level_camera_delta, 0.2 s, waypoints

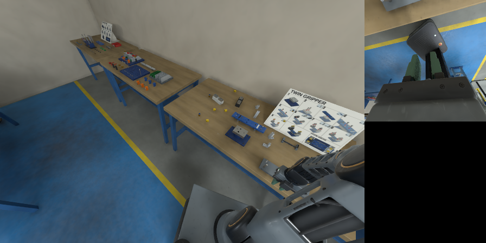R 463 636 157, 0 100 0, 69 0 -72, 24. Base. Head 20 49. Camera 759, 0 76 66, 100 0 0

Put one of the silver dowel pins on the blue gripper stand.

R501500499 B498500516
